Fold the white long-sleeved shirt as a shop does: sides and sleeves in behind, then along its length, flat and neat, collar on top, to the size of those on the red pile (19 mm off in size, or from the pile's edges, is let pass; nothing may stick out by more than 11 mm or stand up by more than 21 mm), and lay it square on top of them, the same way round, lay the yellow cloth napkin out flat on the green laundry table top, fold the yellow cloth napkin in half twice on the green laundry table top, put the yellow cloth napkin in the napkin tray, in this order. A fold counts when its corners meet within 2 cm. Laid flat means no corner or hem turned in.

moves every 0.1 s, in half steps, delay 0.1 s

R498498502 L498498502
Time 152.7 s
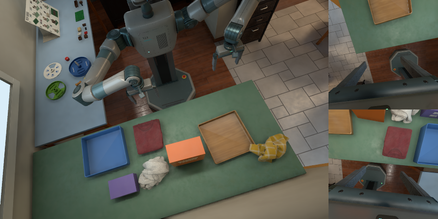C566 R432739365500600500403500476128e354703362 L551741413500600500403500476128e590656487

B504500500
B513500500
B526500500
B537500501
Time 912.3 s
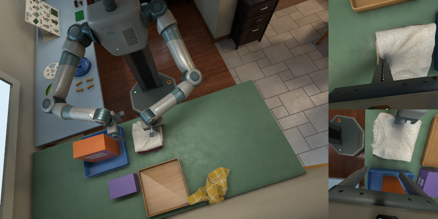C566 R385770327500600500524500403120e304710353 L439794332500600500403500476003e500731392

L500498502
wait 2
L502498502
L504494502
L506492502
L508492502
L510492504
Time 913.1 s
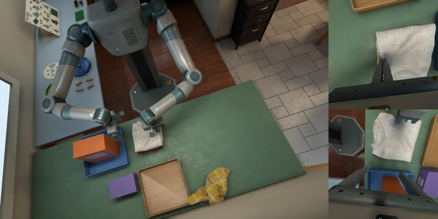C566 R385770327500600500524500403120e304710353 L439793332500600500403500476003e500731392

L512492504
L512492504
L512494504
L508494504
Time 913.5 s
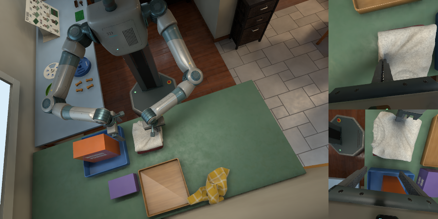C566 R385770327500600500524500403120e304710353 L441792332500600500403500476003e501730392

L506496504
hold
hold
hold
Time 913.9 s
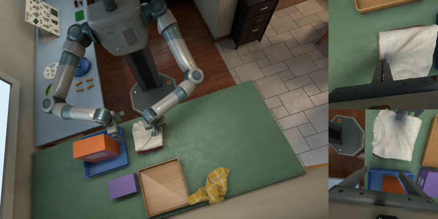C566 R385770327500600500524500403120e304710353 L442791332500600500403500476003e502730392

hold
L498500504
L494500502
L492500500
L490500498
L490502498
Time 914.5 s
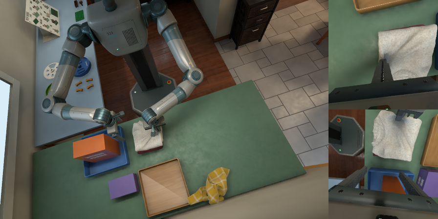C566 R385770327500600500524500403120e304710353 L441792332500600500403500476003e502730392

L488502498
L488500500
L490498500
hold
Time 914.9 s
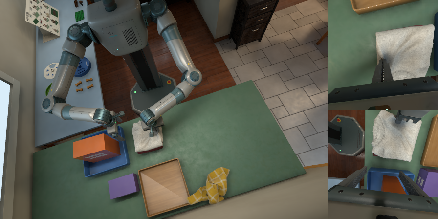C566 R385770327500600500524500403120e304710353 L439792331500600500403500476003e500731391

hold
hold
R508504502502500498493
R516512503502500494475 L500498502
R530528503504500490500
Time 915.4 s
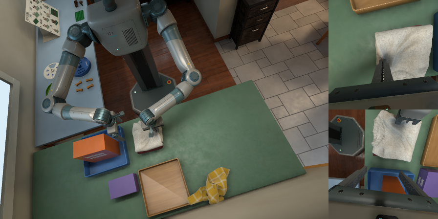C566 R385770327500600500524500403114e304710353 L438792331500600500403500476003e499731391

R542540502505500484486
R554548502505500482500
R558552502503500484500
R558550498502498488500
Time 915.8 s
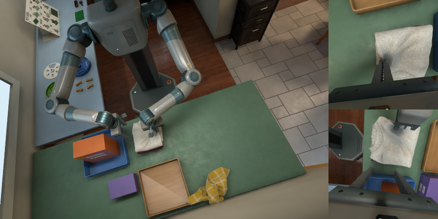C566 R392776327508600503524501403081e306715354 L438792331500600500403500476003e499731391

R554548496
R542538496
R532528499498500500503
R516514499
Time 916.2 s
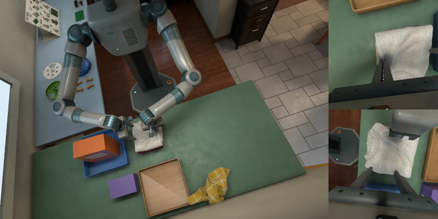C566 R401785327513599505525502403081e312721354 L438792331501600500403500476003e499731391

hold
R502498502500500500496
R500498502
hold
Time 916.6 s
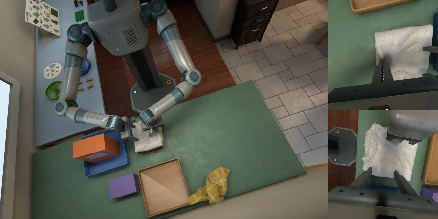C566 R403787326513599504524501403080e314722354 L438792331500600500403500476003e499731391

hold
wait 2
R500500502
R502504502e502498498
R502508502
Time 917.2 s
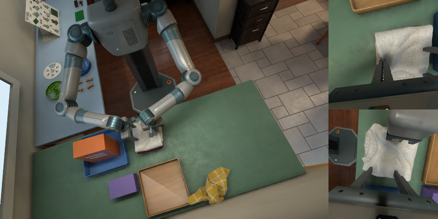C566 R403787326513599504524501403080e314722354 L438792331500600500403500476003e499731391

R500510502
R500512502
R500512502
R502512502
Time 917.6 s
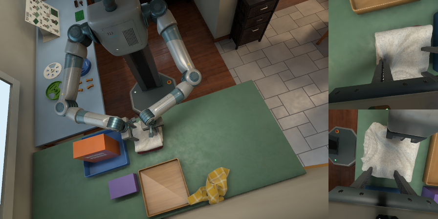C566 R403789326513599504524501403080e314722353 L438792331500600500403500476003e499731391

R502512502
R502512504
R502510504
R500510502
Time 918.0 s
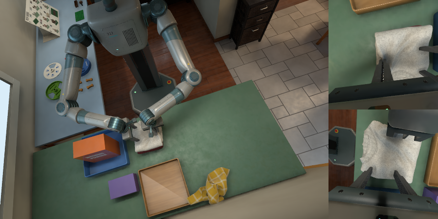C566 R403792326513599504524501403080e315723354 L438792331500600500403500476003e499731391

hold
R500504502
hold
R500500502
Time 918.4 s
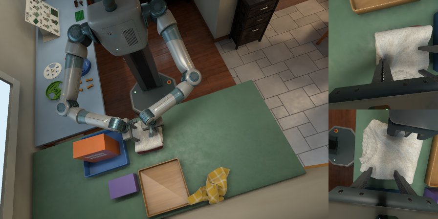C566 R403793326513599504524501403080e315724354 L438792331500600500403500476003e499731391

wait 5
R498500502
R494500502
R492500502
R490498502
R492498502
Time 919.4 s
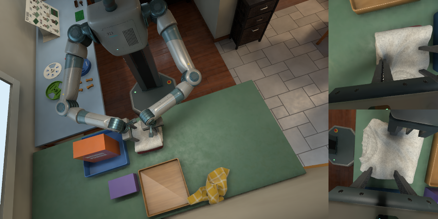C566 R402793326513599504524501403080e314724354 L438792331500600500403500476003e499731391

R494498502
hold
hold
hold
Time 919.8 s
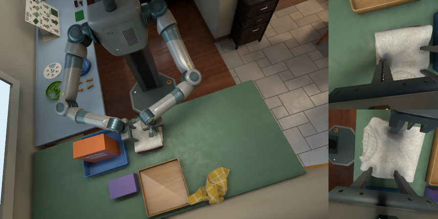C566 R401793326513599504524501403080e313724355 L438792331500600500403500476003e499731391

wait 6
L502496502500500500514
L506494504500500500513
L510492504
L514492507500500500506
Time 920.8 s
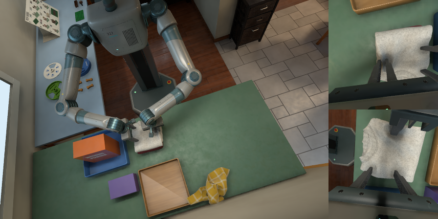C566 R401793326513599504524501403080e313724355 L439792331501600500403501476016e499731391

L514492505
L514492505500500500508
L512490504
L510486504
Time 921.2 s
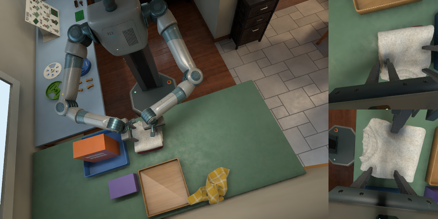C566 R401793326513599504524501403080e313724355 L441791332500600500403500476024e501730392

L510482506
L508480506
L508476506
L506474504
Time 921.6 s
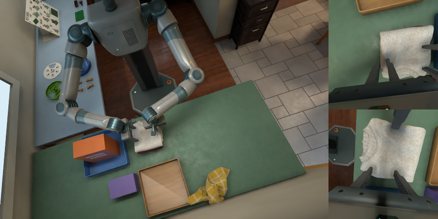C566 R401793326513599504524501403080e313724355 L443788333500600500403500476024e503729392

L504480502
L502488502
hold
hold
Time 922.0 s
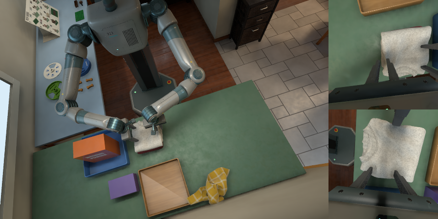C566 R401793326513599504524501403080e313724355 L443785333500600500403500476024e504728392

hold
R500494502 L502496504
R498488502498502500500 L504494506
R498478502 L508486512500498500500
R500468502498502498503 L511480516
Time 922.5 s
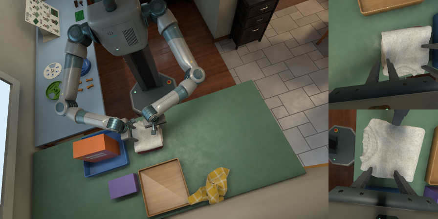C566 R401792326513599504524500403080e313724355 L444785333500600500403500476024e504728392

R500460502 L513476517
R498454502500500500508 L513476517
R496452500500500500500 L512476512
R492452500500500500507 L512474510e512482500
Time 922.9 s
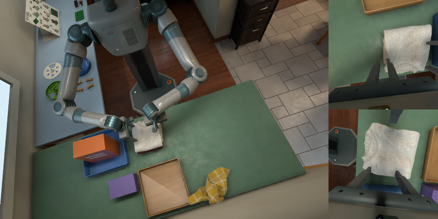C566 R401786326514599503524500403091e312721354 L446781336500600500403500476024e507727393

R490454498 L510476508
R488458498 L508478508e512474494
R492466500 L506484506
R496478502 L504488504
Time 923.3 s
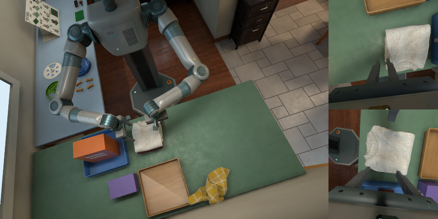C566 R399778325514599503523500403098e310717353 L447777337501600500403501476024e509724393

R498488502
R500494502500500500505
hold
hold
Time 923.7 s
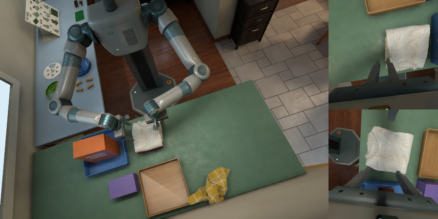C566 R399776325514599503523500403103e309716353 L447776337501600500403501476024e510722393

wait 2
R500498502
hold
R500498502500500500503
hold
R500498502500500500495
L500498502500500500497
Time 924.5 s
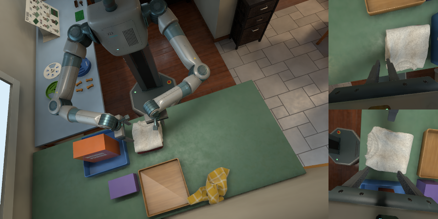C566 R399776325514599503523500403106e309716353 L447776337501600500403501476024e510722393

L494498498500500500507
L486500493500500500490
L474504487500500500492
L467510483500500500495
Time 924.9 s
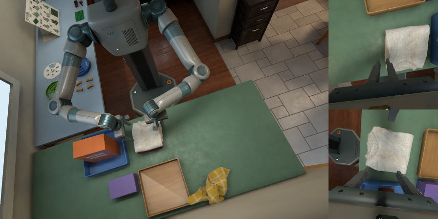C566 R399776325514599503523500403100e309716353 L447777336500600500403501475013e509722392

L465514481
L467520481498500500487
L473528485
L480536487
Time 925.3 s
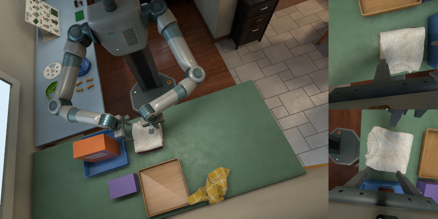C566 R398776325514599503523500403100e309716353 L441779333501600501403501475000e503723389

L486534493
L492526496
L494514498
hold
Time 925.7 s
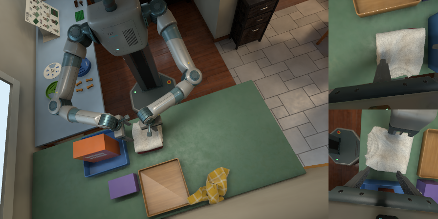C566 R398776325514599503523500403100e309716353 L438785331501600500403501476000e500726389

L500500502
hold
hold
L502500502
L502504502
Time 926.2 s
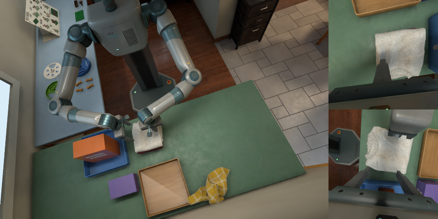C566 R398776325514599503523500403100e309716353 L437786330501600500403501476000e499726389

L502508502
L502512502
L502512504
L504512504
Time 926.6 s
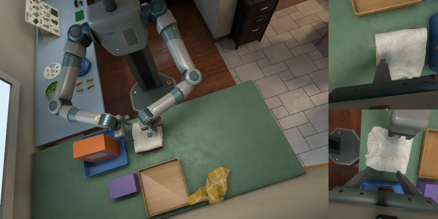C566 R398776325514599503523500403100e309716353 L438788330501600500403501475000e499727389

L506510504
L506510504
L508510506
L508512506
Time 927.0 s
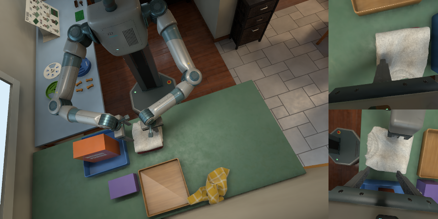C566 R398776325514599503523500403100e309716353 L438790331501600500403501475000e500728390

L510510506
L508510504
L508506504
hold
